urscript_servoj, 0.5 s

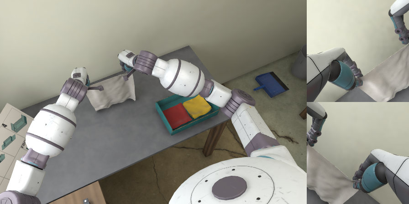R joints 76 30 -45 98 26 -78 41, 869 -115 1033, 21 1 -98, 98 6 21, 0, tips 21 47 154, 31 64 155, 5 63 155. L joints 95 38 -73 93 44 -59 45, 889 97 1032, 21 -5 -98, -95 24 -22, 0, tips 22 -49 154, 31 -65 156, 6 -62 154. Torso joints 483. Base. Camera 112 144 2007, 46 -24 -85, -51 -86 -4
servoj([1.3247, 0.5242, -0.7835, 1.7146, 0.4529, -1.3639, 0.7092]) # right
rq_move(255) # right
set_thumb([0.021, 0.047, 0.154]) # right
set_index([0.031, 0.064, 0.155]) # right
set_middle([0.005, 0.063, 0.155]) # right
servoj([1.6656, 0.6714, -1.2752, 1.6280, 0.7626, -1.0227, 0.7937]) # left
rq_move(255) # left
set_thumb([0.022, -0.049, 0.154]) # left
set_index([0.031, -0.065, 0.156]) # left
set_middle([0.006, -0.062, 0.154]) # left
set_torso([0.483])
set_base([0.000, 0.000, 0.0000])

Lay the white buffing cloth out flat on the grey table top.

servoj([1.2529, 0.5616, -0.7874, 1.8297, 0.4098, -1.3808, 0.7633]) # right
set_thumb([0.021, 0.056, 0.151]) # right
set_index([0.030, 0.057, 0.153]) # right
set_middle([0.006, 0.061, 0.154]) # right
servoj([1.6109, 0.7329, -1.2725, 1.7577, 0.6899, -1.0373, 0.8721]) # left
set_thumb([0.023, -0.062, 0.150]) # left
set_index([0.030, -0.054, 0.152]) # left
set_middle([0.006, -0.060, 0.152]) # left
